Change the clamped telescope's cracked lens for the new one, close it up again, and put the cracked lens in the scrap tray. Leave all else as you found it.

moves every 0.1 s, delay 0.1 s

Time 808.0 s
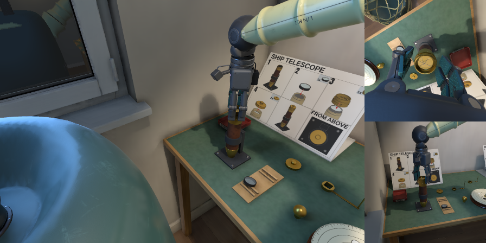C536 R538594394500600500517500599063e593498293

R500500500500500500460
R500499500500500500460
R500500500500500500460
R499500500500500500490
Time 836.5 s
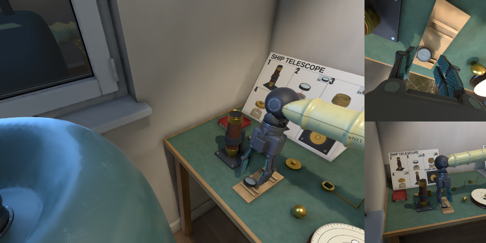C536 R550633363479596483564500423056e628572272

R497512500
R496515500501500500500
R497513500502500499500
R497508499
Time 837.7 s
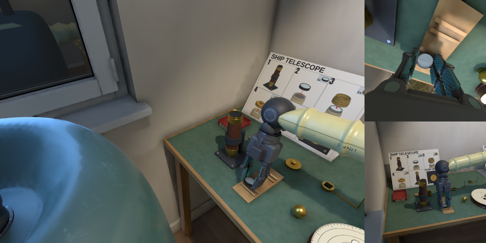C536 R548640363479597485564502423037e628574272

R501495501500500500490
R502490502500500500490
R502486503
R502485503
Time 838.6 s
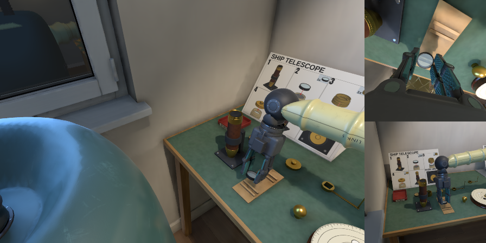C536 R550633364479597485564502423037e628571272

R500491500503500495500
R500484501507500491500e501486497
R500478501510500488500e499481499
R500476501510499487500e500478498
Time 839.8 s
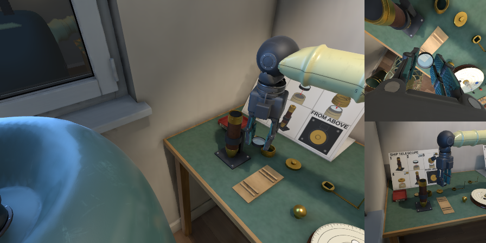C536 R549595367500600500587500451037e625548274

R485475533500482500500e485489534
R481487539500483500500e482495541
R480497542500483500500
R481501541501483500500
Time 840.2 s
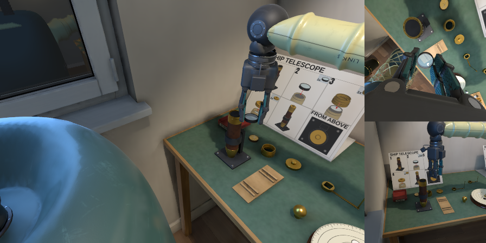C536 R543586381500600499597500475037e618545291

R485507532501488500500
R490511520501493500500
R496509509501497500500
hold
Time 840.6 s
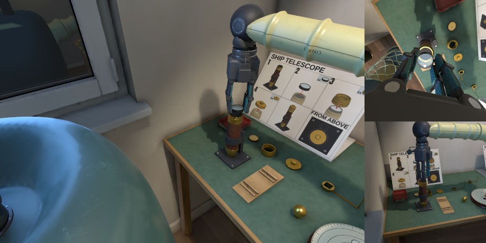C536 R537589393500600499600500491037e613546300

R499500500
hold
R500501500
R500504500
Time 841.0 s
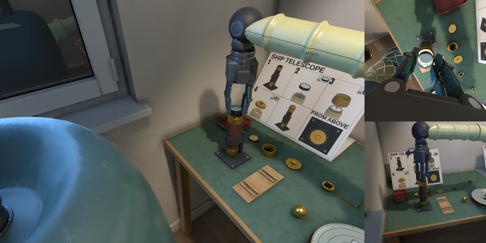C536 R537589394500600500600500491037e614546300

R500507500
R500509500
R500508500
hold
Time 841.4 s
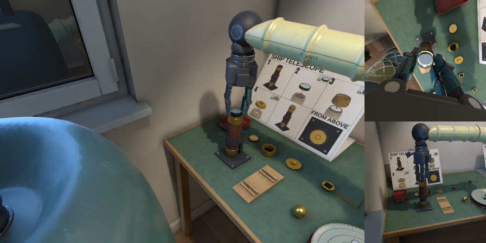C536 R537592394500600500600500491037e614548300

R499502500
hold
hold
R500502500500500500519
hold
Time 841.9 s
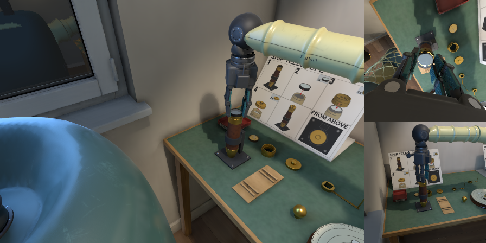C536 R537593394500600500600500491038e614548300

hold
hold
R501494500500500500511
R503485501
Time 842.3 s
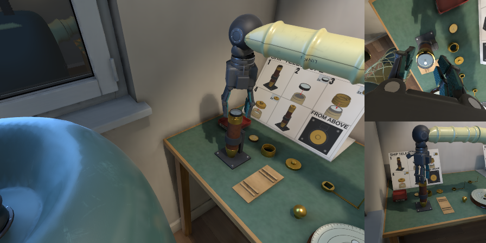C536 R538593393500600500600500491067e614548300

R515483503e502496495
R532490505e508502487
R545498506e511507483
R550501507
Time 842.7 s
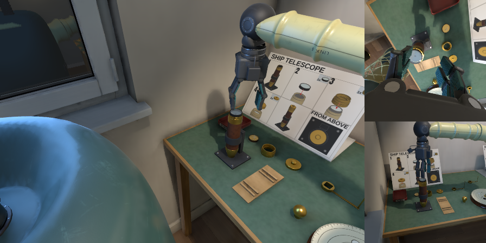C536 R547588395500600500600500491067e615547297

R545509507
R540521506
R531535505
R520544503
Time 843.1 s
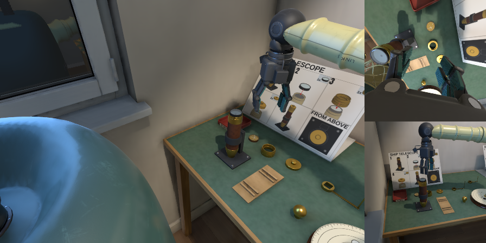C536 R567596397499600500600501491067e620553289

R511548502e506525495
R508549501e505528497
R508548500
R506547500
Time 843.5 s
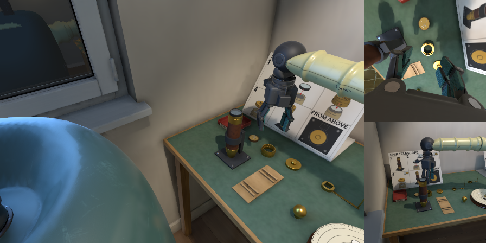C536 R572617398499600500600500491067e623564288

R503541500
R501532501
R501520500
R500508500
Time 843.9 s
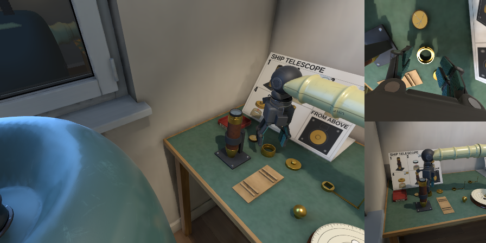C536 R573632398500600500600500491067e623571287

hold
hold
hold
R500509500
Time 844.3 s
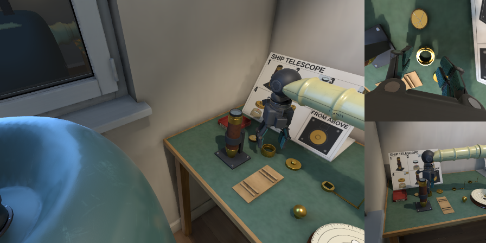C536 R573632398500600500600500491067e623571287

R500517500e501512501
R499522500
R500519500
R499513499
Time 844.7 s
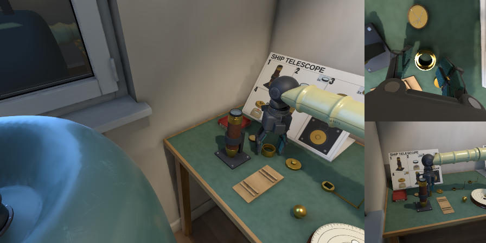C536 R573640398500600500600500491067e623575288

R500505500
R500501500
hold
R500500500500500500460
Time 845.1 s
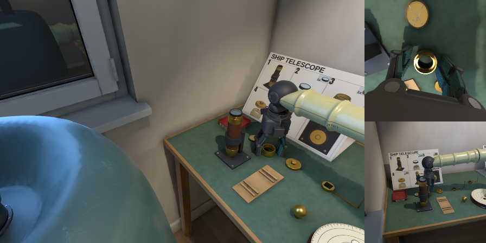C536 R573642398500600500600500491067e623576288

R500500500500500500460
R500500500500500500460
R499500500500500500490
R499499500500500500490
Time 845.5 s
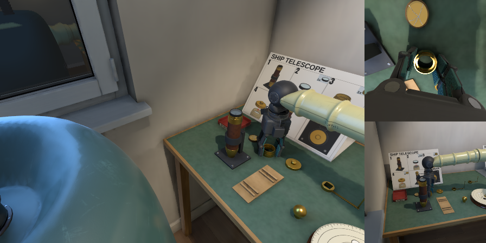C536 R573642398500600500600500491048e623576287

R500495500500500500490
R500490500
R500485500
R499484500
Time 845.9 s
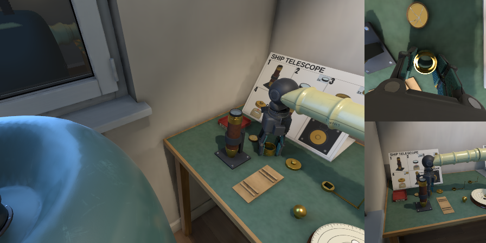C536 R573639398500600500600500491048e623575287

R499490500
hold
hold
R499489500
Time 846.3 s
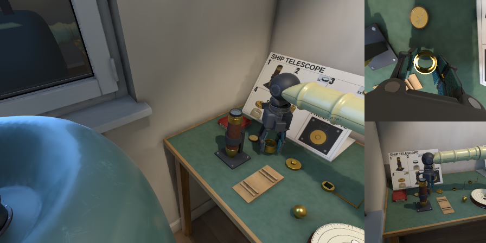C536 R573635398500600500600500491048e623572287

R497476500e499492502
R495462500
R493454500
R493449500
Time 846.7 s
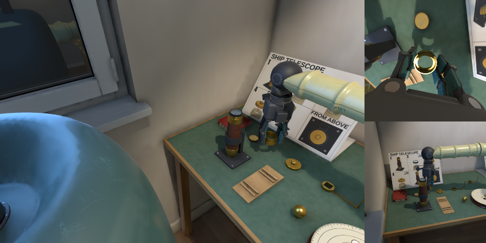C536 R572621398500600500600500491048e623566288

R493448499e496476503
R493449499e495478504
R492450499
R486451499
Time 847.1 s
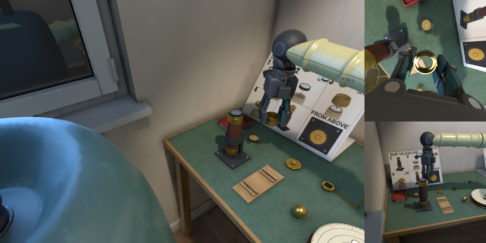C536 R568599397500600500600500491048e621555289

R477456497
R465470495
R455484494e490489515
R450494493e488494520
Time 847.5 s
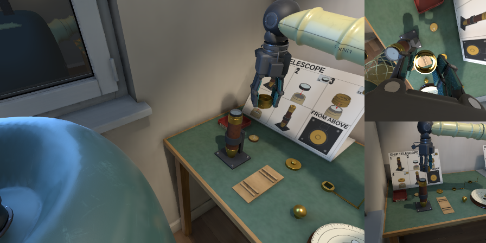C536 R557586396500600500600500491048e618547292

R451499493e488496520
R463506494
R478510496
R491508499
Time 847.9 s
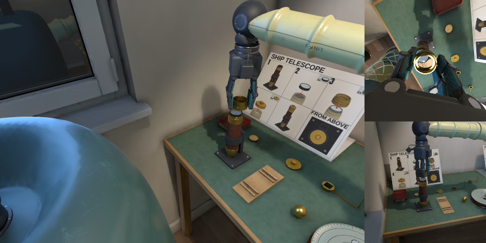C536 R538587394500600500600500491048e614546300

hold
hold
hold
R500505500
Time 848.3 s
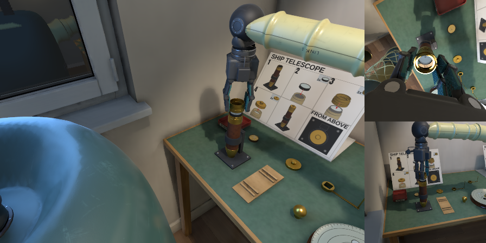C536 R537588394500600500600500491048e613546300

R499509500
R499510500
R500509500
R500508500
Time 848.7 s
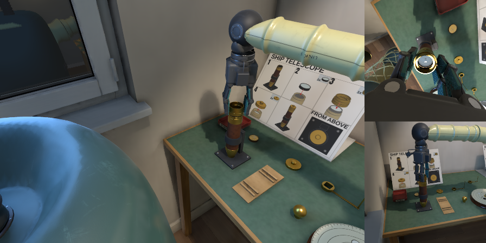C536 R537592394500600500600500491048e614548300

R500507500
hold
R499502500
hold
hold
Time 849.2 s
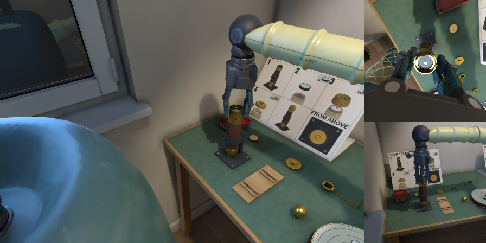C536 R537593394500600500600500491048e614549300

R499502500500522500500
R499502500500544500500e498491499
R499502500499553500500
R499502500499554500500
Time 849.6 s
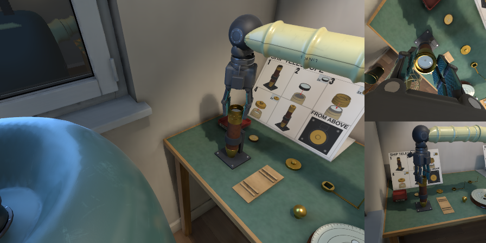C536 R537593394500600500583501444048e614545299

R499502500499554500500e498488498
R500502500499553500500
R500501500499554500500
R500501500499554500500e496487499
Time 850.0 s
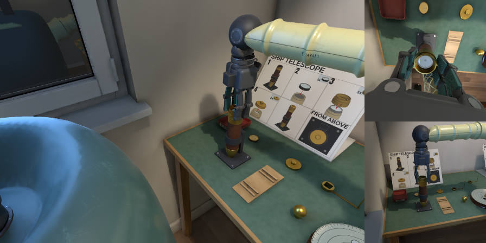C536 R537594394500600501528501404048e613541298

R500501500499554500500
R500501500498554500500
R500501500498554500500
R500501500498553500500e495485499
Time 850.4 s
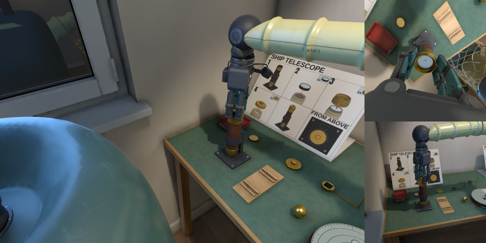C536 R537594394500600501441501419048e611532297

R500501500498553500500
R500501500498553501500
R499501500498553501500
R499501500499553501500e494485498
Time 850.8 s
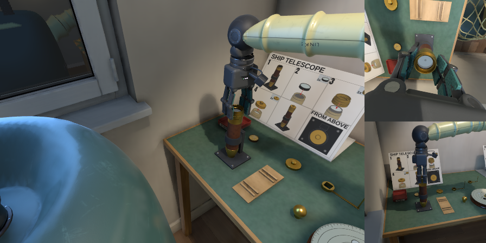C536 R537594394501600501401501485048e608524296

R499501499499553501500
R499501499499554501500
R499501499499553501500
R499501500499553501500
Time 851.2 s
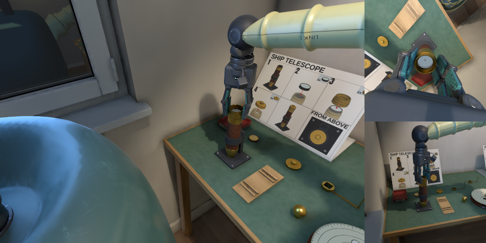C536 R538594394501600500415501553048e605518295

R499501500500553501500e490482497
R499501500500554500500
R499501500500554500500
R499501500500549500500
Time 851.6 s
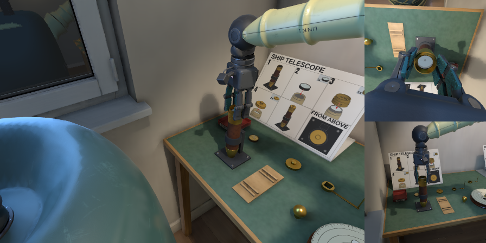C536 R538594394500600500488500599048e599506294

R499501500499531500500
hold
R499500500500502500500
hold
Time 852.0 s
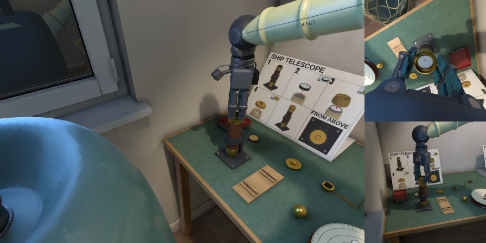C536 R538594394500600500515500599048e596502293

hold
R499501500500499500515
hold
hold
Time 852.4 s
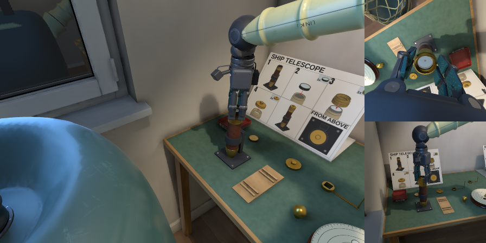C536 R537594394500600500515500599063e596502294

hold
R500499500500497500500
R499499500500479500500e509513502
R499500500500459500500
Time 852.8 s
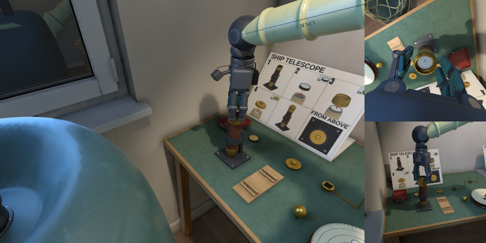C536 R537594394500600500503500600063e597504294

R501501500500449500500
R500500501500448500500
R499499500500448500500
R499500500501448500500e513524502
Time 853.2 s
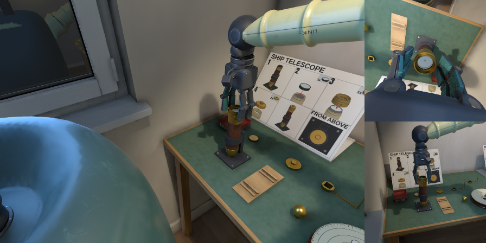C536 R537594394500600500440501580063e602512295

R500501500501448501500
R500500500500448501500
R500500500500448500500
R499500500500448500500
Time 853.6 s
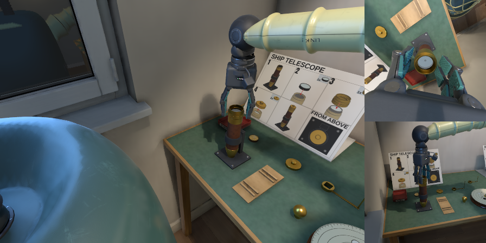C536 R537594394500600500400500504063e607523296

R500500500501448500500e507519503
R500500500501449500500
R500500500500449500500
R499500500500448500500e505518504
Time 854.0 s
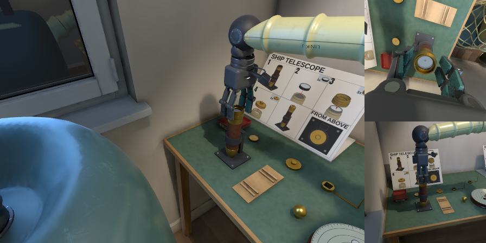C536 R538594394500600500426500433063e610530297

R499500500500448500500
R500500500500448500500
R500500500500448500500e504516503
R499500500500448500500
